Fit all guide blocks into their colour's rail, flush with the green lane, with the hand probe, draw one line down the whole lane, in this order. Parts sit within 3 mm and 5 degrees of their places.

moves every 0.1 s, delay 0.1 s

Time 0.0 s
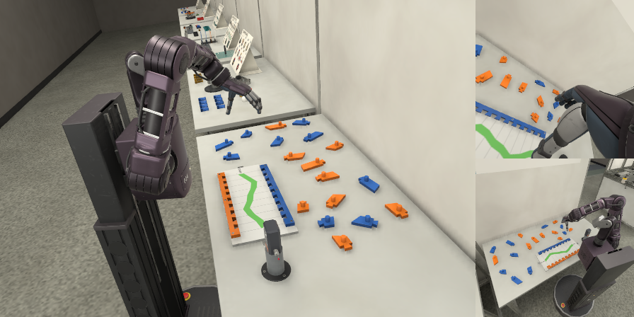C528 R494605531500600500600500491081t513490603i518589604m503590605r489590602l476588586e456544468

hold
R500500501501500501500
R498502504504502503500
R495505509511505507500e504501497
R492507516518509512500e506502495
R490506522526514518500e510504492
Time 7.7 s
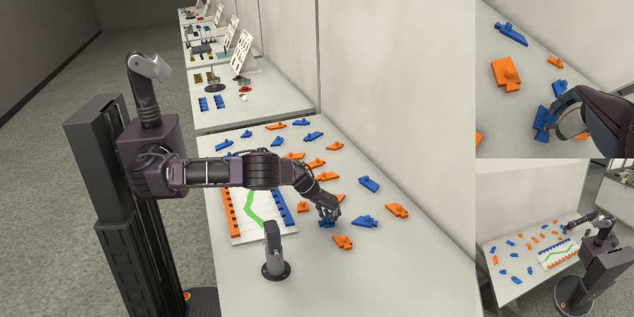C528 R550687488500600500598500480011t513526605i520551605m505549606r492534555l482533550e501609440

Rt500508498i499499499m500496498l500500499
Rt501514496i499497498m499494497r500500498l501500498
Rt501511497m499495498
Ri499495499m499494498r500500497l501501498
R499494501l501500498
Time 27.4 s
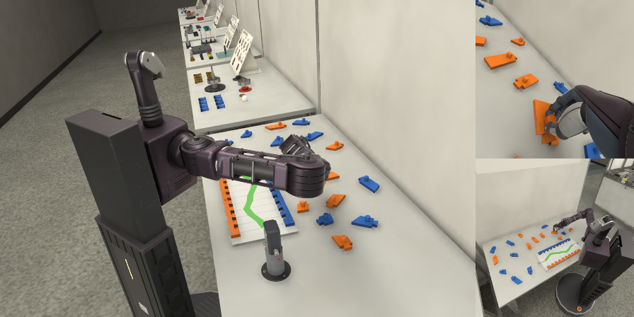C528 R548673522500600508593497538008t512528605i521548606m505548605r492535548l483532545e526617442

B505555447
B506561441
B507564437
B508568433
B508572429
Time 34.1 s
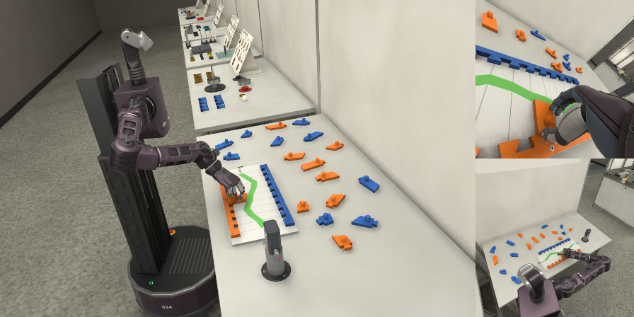C528 R476684531507600504586496448030t513518605i520561605m505561605r492534555l482532549e399619506

R534480489499506501500l500501501
R548490484499509502500
R554496482499509502500e548495511
R555499482499510502500
R554499482498510501500
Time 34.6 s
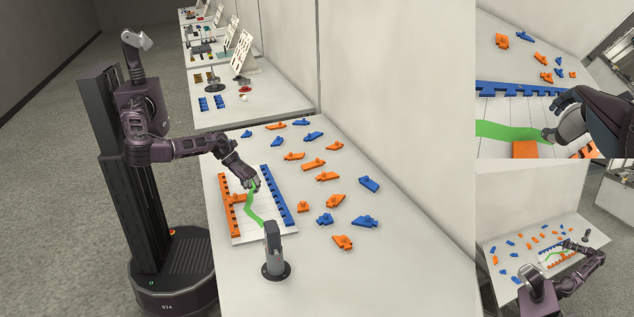C528 R494676525504600503580499440030t513518605i520561605m505561605r492534555l482533550e413617509

R554500482498510501500
R553499482498509501500
R552501482498509501500e549504533
R549504483498509501500e549506540
R542507485498508501500
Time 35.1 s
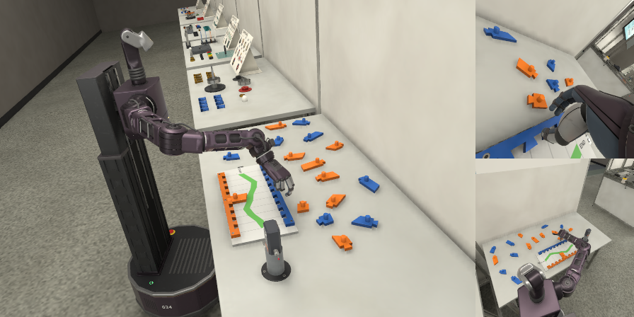C528 R521676516501600501569500427030t513518605i520561605m505561605r492534555l482533550e438618522

R527513491
R514516495499503500500
R505511497
hold
hold
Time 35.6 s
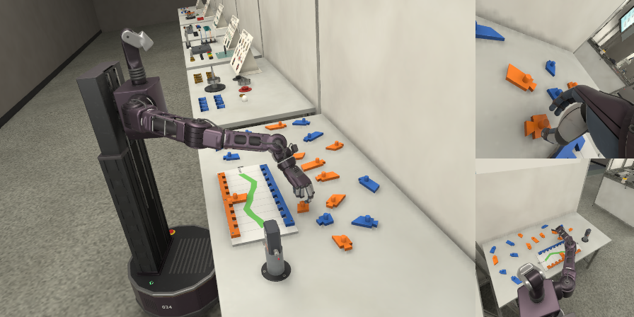C528 R534682512499600501562501422030t513518605i520561605m505561605r492534555l482533550e453624538

hold
hold
hold
R498498501
hold
hold
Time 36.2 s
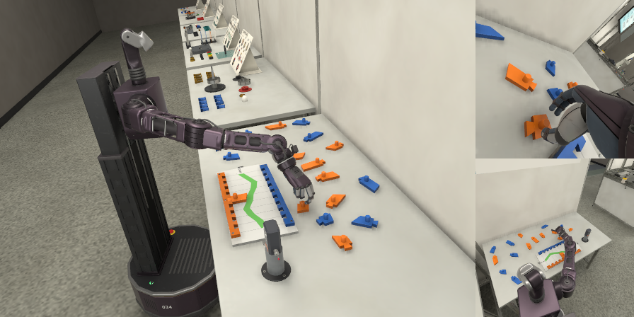C528 R534682512499600500562500422030t513518605i520561605m505561605r492534555l482533550e453624538

hold
R499504502t500505500i500496500m500495500
R498509502
R498512501t500505500i500496500m500495500
R499511501499500499500t500504500i500496500m500495500
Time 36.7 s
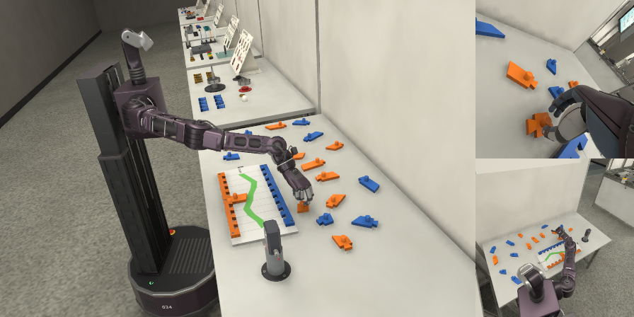C528 R534684512500600500562500422022t513522605i520557605m505556605r492534555l482533550e453625538

R499507501t500504500i500496500m500495500
Rt500504500i500496500m500495500
Rt500504500i500496500m500495500
Rt500505500i500496500m500495500
Rt499500500i500496500m500499500
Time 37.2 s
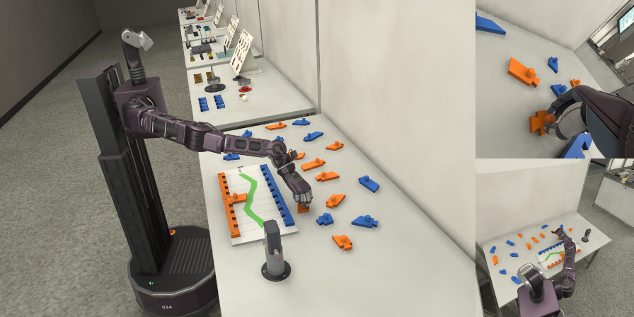C528 R534687512500600499562499422012t513527605i520552605m505550606r492534555l482533550e453627538

Rt500504499i500499500m500498499
Rt501509497i499498499m500496498r500500499l500500499
Rt501515495i499496498m500494497r500500497l501500498
Ri499494498m500493497
R499497501i499493498r500500498l501500498
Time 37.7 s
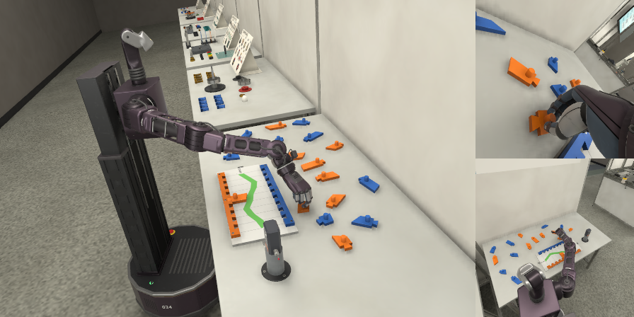C528 R534687512500600499562499422009t513529604i520551605m505549605r492534553l482533548e453627538

R499487501r500500498l500500498
R499477501r500500498l500500498
R499472502r500500498l500500498
R499474501
R499483501r500500498l500501498
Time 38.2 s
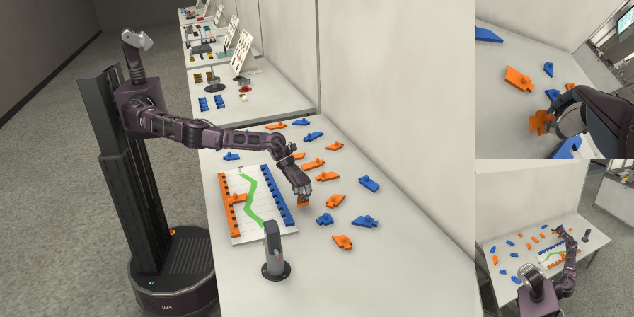C528 R534679512500600499562499422008t513529604i520551605m506548605r492534550l482533546e452623536

hold
R499498501
Rr500501499l500501499
hold
Rt501513496l501499501
Rl501499501
hold
Rl501499501
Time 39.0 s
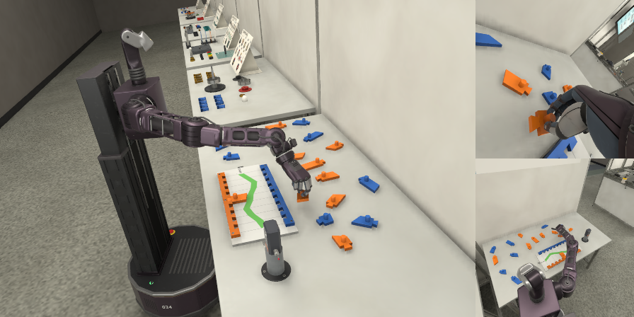C528 R534676512500600499562499422008t513529604i520551605m506548605r492535548l483533545e451621535

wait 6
R494493501500494500500
R488489501500489500500
R482490501500484500500
R479495501500481500500e470492472
R478498501500479500500
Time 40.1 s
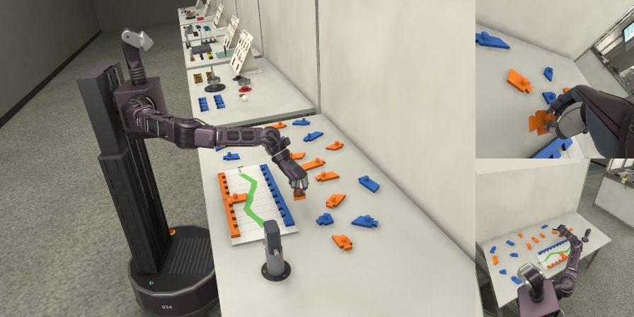C528 R530673512500600499572499431008t513529604i520551605m506548605r492535548l483533545e445619528

R478499501501479500500
R479498502501479500500
R478499502500479500500
R478499501500479500500
R478499501501479500500
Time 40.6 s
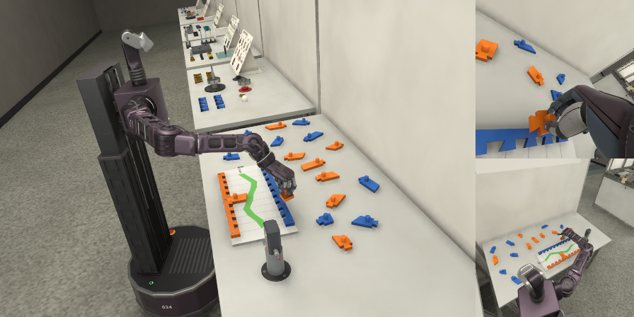C528 R519673512501600499592499461008t513529604i520551605m506548605r492535548l483533545e431617516

R478499501501479500500
R478499501500479500500
R479499501500479500500
R479499501500479500500e482498493
R479499502501479500500
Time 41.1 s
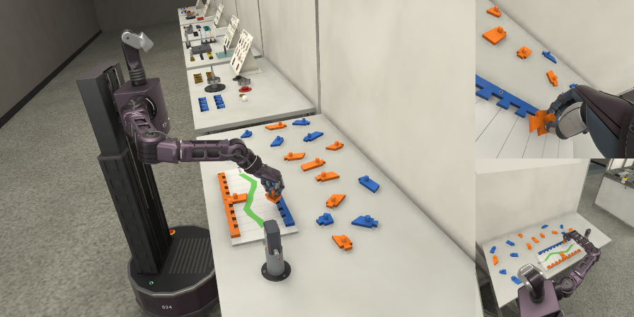C528 R509673511501600500600499497008t513529604i520551605m506548605r492535548l483533545e419618511

R478499502500479500500
R478500501500479500500
R478500501500479500500
R479499501501479500500
R478500501500479500500
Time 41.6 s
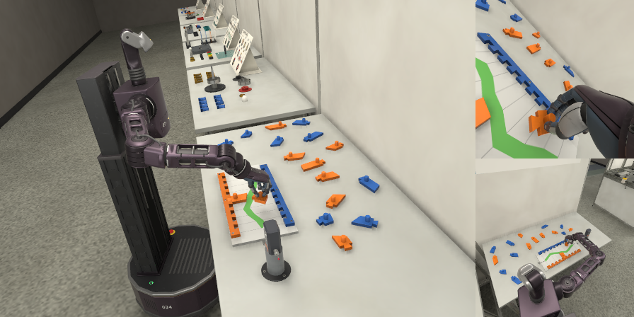C528 R498673511502600500594498533008t513529604i520551605m506548605r492535548l483533545e411619508

R479499501500479500500
R479499501500479500500
R479499501500479500500
R479500501500479500500
R479501501500479501500
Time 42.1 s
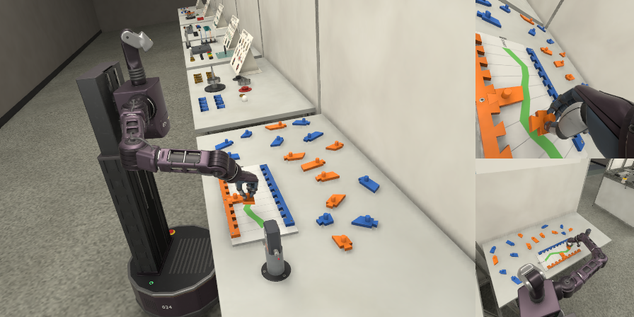C528 R487673511502600501576498565008t513529604i520551605m506548605r492535548l483533545e407620507

R480504501500481501500
R486512501500486500500
R492519501500492500500
R497515501
R499506501
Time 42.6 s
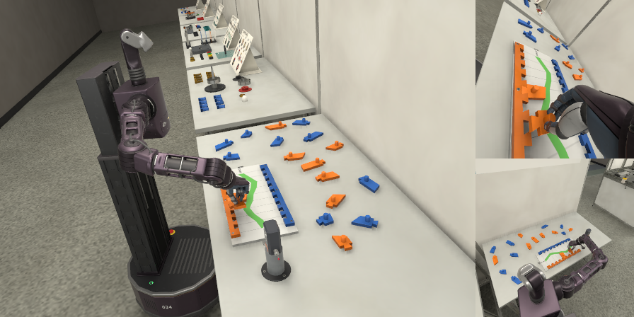C528 R479677511501600502555498583008t513529604i520551605m506548605r492535548l483533545e406621507

hold
hold
R501502502
R501505503
R501507502
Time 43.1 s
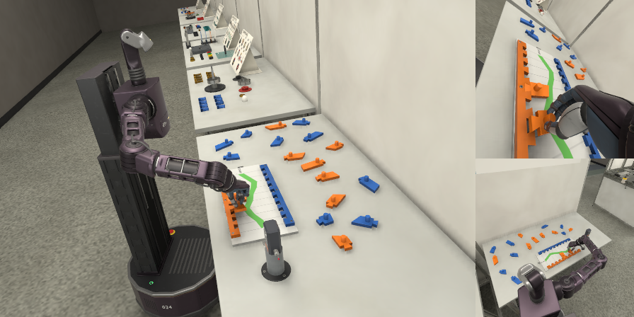C528 R479680511501600502555498584008t513529604i520551605m506548605r492535548l483533545e406622507

R500506501
R500505501
R500505502
R500506501
R500507501
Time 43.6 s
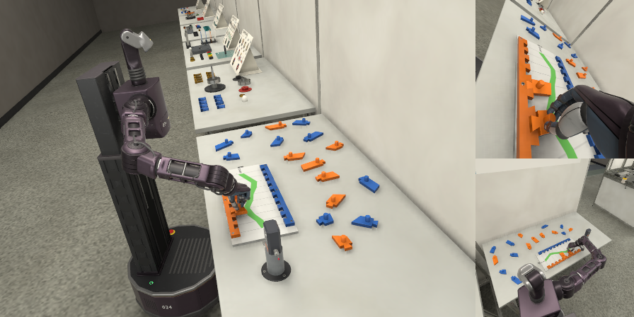C528 R479683512501600502555498584008t513529604i520551605m506548605r492535548l483533545e407623507

hold
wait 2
Rt500507498i499497499m500497499
Rt501500500i500499500m500499500
Rt500498500i500502500m500502500
Rt500496500i500504500m500504500
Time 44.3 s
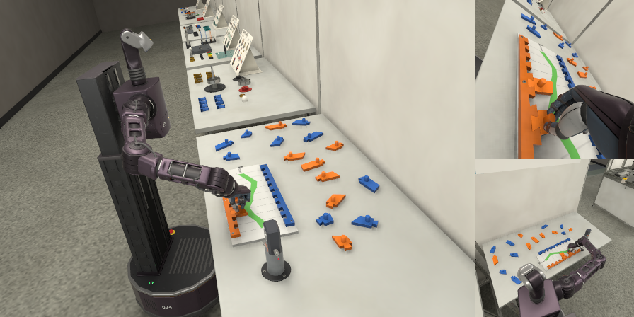C528 R480685512501600502555498584010t513528605i520551605m506549606r492535548l483533545e408624507

Rt500490500i500511500m500512500r500500502l500500501
Ri500509500m500512500r500500503
Rt499495500i500504500m500507500r500499502l500500503
Rr499500502l500500503
hold
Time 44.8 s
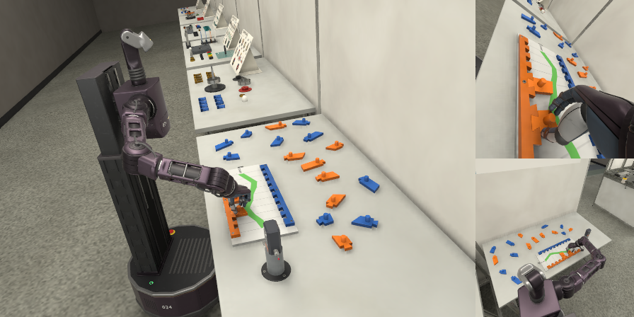C528 R480685512501600502555498584031t513518605i520561605m506561606r492534551l483533547e408624507

Rr500500502l500500502
hold
Rr500500502
R499492503l500500501
R499479507500499500500r500500502
R498474519500497500500
R497480537500496500500e491489497
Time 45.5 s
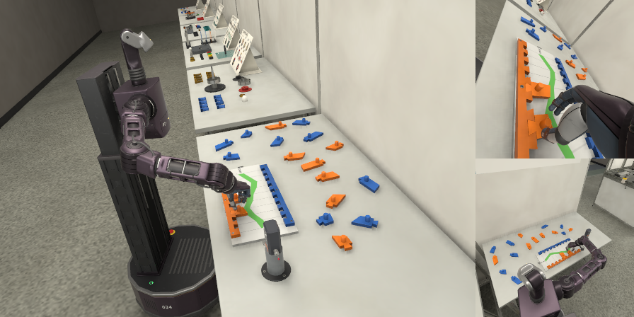C528 R479680513501600502554498584030t512518605i520560606m506561606r492534555l482532550e407622507

R496490551500495500500
R495495558500494500500
R495499559500493500500
R495500558500493500500
R495500559501493500500
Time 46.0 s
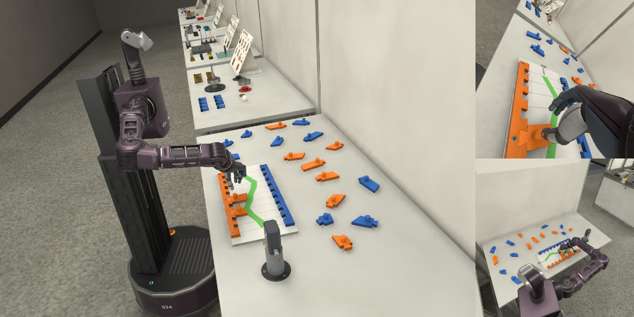C528 R477676539501600501545499589030t512518605i520560606m506561606r492534555l482532550e404620506

R495499558501494500500
R495499558500494500500
R495500557500494501500
R495500558500493501500e528501508
R495500557500493500500e532499511
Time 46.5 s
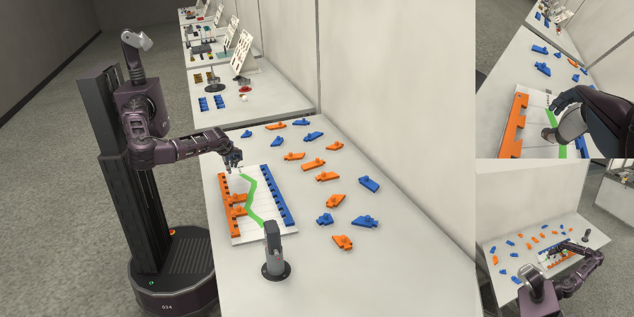C528 R474676568500600501535499594030t512518605i520560606m506561606r492534555l482532550e412621509

R496499557500494499500
R495499558501494500500
R495499558501494500500
R495500558500493500500
R495500558500493500500
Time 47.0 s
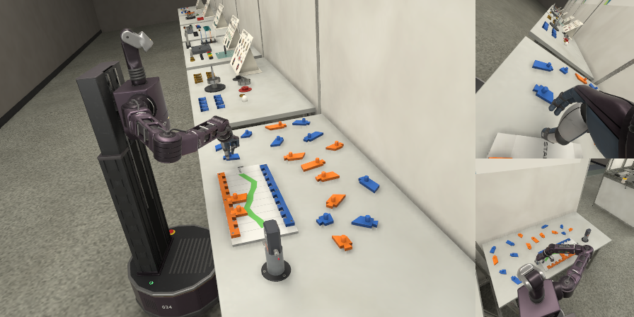C528 R471676597500600501525499597030t512518605i520560606m506561606r492534555l482532550e431622517

R495500557500494500500e541502534
R495500557500494500500
R495499558500494499500
R495499558500494499500
R495499558500493500500
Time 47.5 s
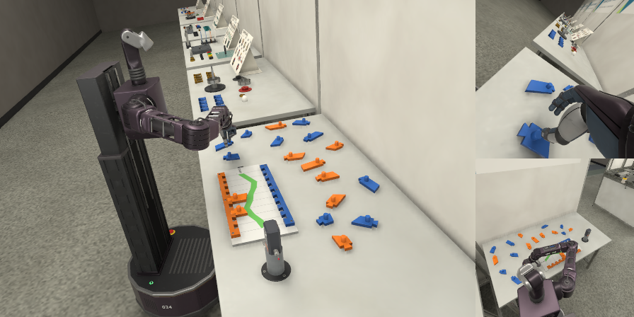C528 R468676625500600500514500599030t512518605i520560606m506561606r492534555l482532550e451624536

R494501557500493500500
R495505554500494500500e522504550
R495510546501495499500
R497516531
R498516515
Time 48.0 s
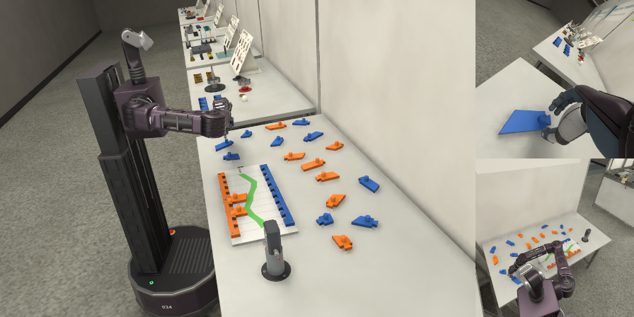C528 R466678652500600500503500600030t512518605i520560606m506561606r492534555l482532550e464626561

R499509504500500500500
hold
hold
hold
R501504501t500506500i499494500m500494500
R501509502
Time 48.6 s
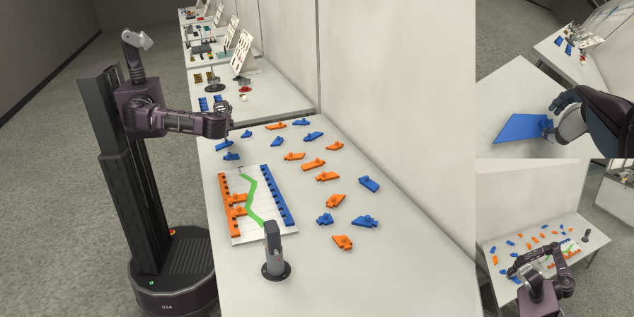C528 R466682654500600500503500600030t512518605i520560606m506561606r492534555l482532550e464630564

R500513502t500506500i500494500m500494500
R500512501t500505500i500494500m500494500
R500507500t500505500i500494500m500494500
Rt500506500i500494500m500493500
Rt500501499i500498499m500493499
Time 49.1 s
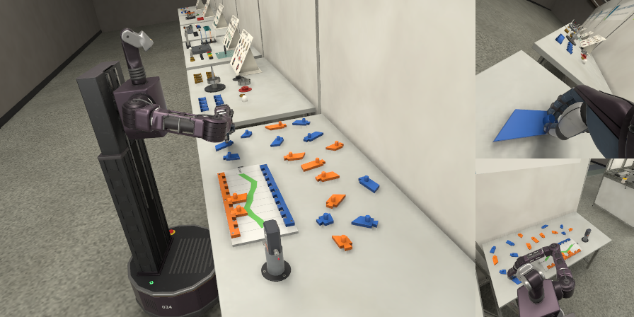C528 R466687654500600500503500600012t512527605i520551606m506551606r492534555l482532550e464633565

Rt500503499i500497499m499498499
Rt501509497i499495498m499497498r500500499l500500499
Rt502515495i499493498m499496497r500500497l501500498
R499500501t501513496i499494498m500496498
Rr500500498l501500498
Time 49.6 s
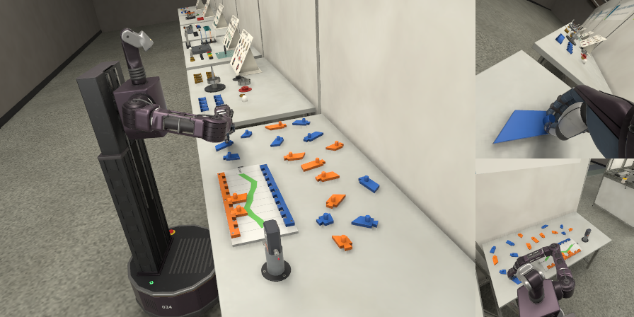C528 R466687654500600500503500600009t512528604i520550606m505548605r492534554l482532549e464633565

Ri498493498r500500498l500500498
R500498501r500500498l500500498
R500489501r500500498l500500498
R500478501r500500498l500500498
R499472501t502513496i498492497m500495498r500500498
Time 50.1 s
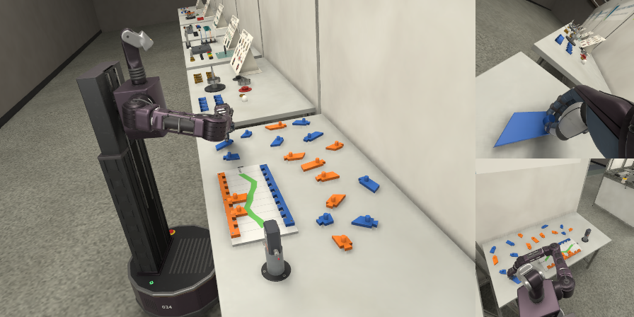C528 R466684654500600500503500600009t512528604i520550606m505548605r492534550l482533546e464632565

R499474501r500500498l500501498
R499484500t502515496i498491497r500501498
Rt502515495
R500499501m499494497l500501499
Rr499501499
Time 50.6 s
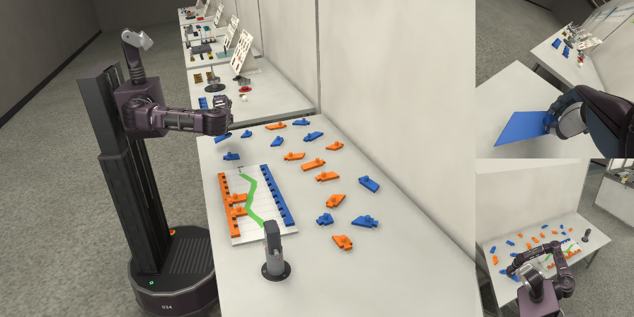C528 R466676654500600500503500600008t512528605i520550606m506548606r492535548l482534543e465626564

hold
hold
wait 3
Ri499492497r500501500l501499502
hold
hold
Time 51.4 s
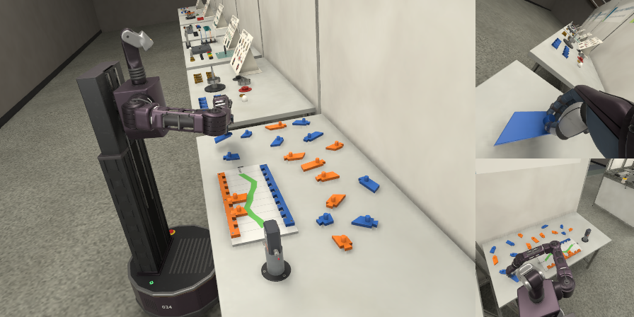C528 R466676654500600500503500600008t512528604i520550606m505548605r491536547l482534544e465626564

Rl501499501
hold
Ri498494498m500495498
hold
hold
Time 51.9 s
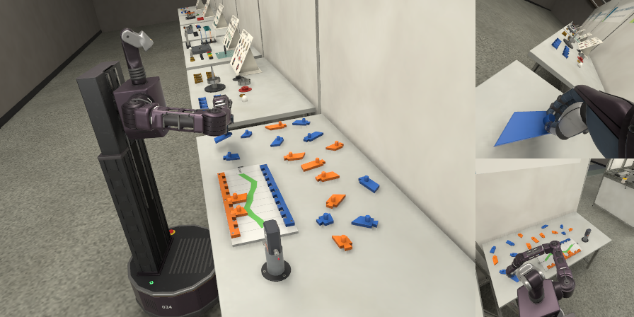C528 R466676654500600500503500600008t512529604i520550606m505548605r491536547l483533545e465626564

hold
R503495488500501500500
R507490474500502500500
R511491459500504500500e488490463
R514496451500506500500e482491454
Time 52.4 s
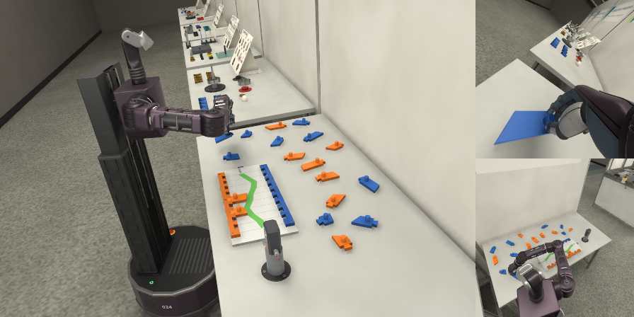C528 R468673647500600500505500600008t512529604i520551606m505548605r491536547l483533545e464625560

R515499447500506500500
R515499447500506500500
R516500447499506501500
R516500447499506501500
R515500447500506501500
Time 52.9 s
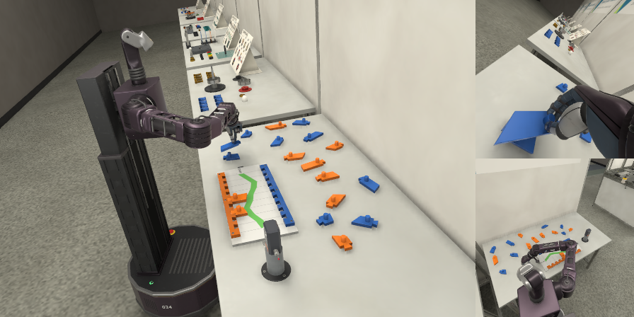C528 R477673620500600500515500599008t512529604i520551606m505548605r491536547l483533545e453623537

R515500447500506500500
R516499447499506500500
R516499447499506500500e474497478
R516500447500506501500e477496482
R515500447500506500500
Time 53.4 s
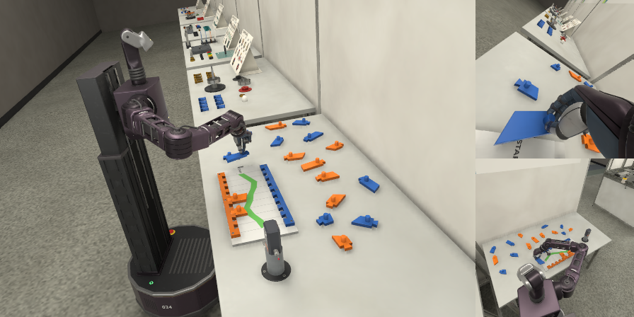C528 R484673595499600501525500597008t512529604i520551606m505548605r491536547l483533545e438623522

R515500447499507500500
R515499448499506500500
R516499447499506501500
R516499447500506500500
R516500447500506500500
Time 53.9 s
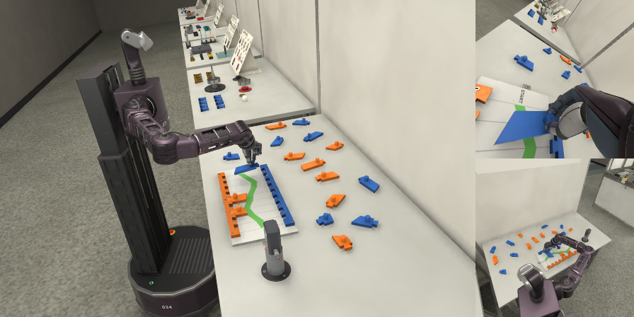C528 R493673568499600501535499594008t512529604i520551606m505548605r491536547l483533545e429623516

R515500447499506500500e499499499
R516499447499507501500e504497502
R515499448499506500500
R515501449499506500500
R514505452499506500500
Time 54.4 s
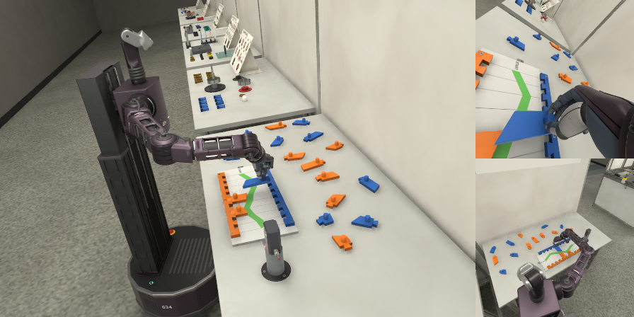C528 R503673538498600502546499589008t512529604i520551606m505548605r491536547l483533545e429623516

R510512469
R505517485499502500500
R501513496
hold
hold
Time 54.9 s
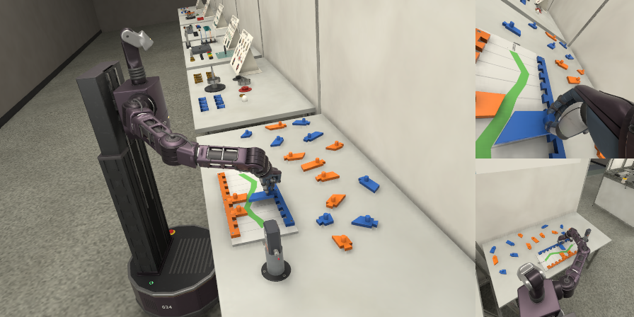C528 R506679526498600502550499587008t512529604i520551606m505548605r491536547l483533545e435626520

hold
hold
hold
R500498501
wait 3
R499502502
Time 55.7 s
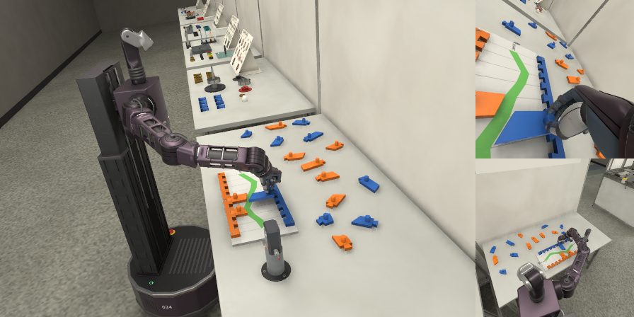C528 R506679526498600501550500586008t512529604i520551606m505548605r491536547l483533545e435626520

R499504502500499500500
R500505501
R500505501
R499505501
R499505501
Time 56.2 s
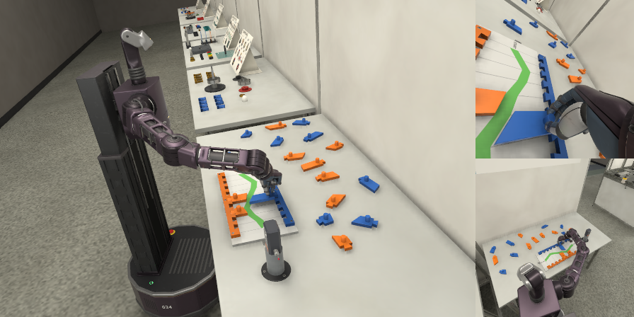C528 R507681526498600501549500587008t512529604i520551606m505548605r491536547l483533545e436627521

R499506501
R499507501
R499504501
hold
hold
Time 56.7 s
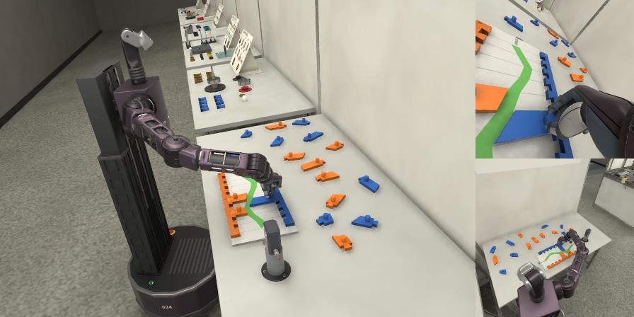C528 R507684526498600501549500587008t512529604i520551606m505548605r491536547l483533545e436629521

Rt501507498i499496499m500497499
Rt500499500i500499500m500499500
Rt500498500i500502500m500502500
Rt500497500i500504500m500504500
Rt500491499i500511499m500512499r500500501l500500501
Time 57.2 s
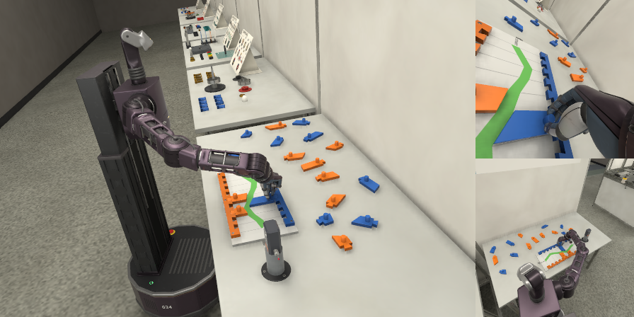C528 R507684526498600501549500587012t512526605i520552606m505550606r491536547l483533545e436629521

Rt500490500m500512500r500500503
Rt500494500i500505500m500507500r500498505l500500504
Rr500499503l500500503
Ri500499500r500498503
Rr500499503l500500501
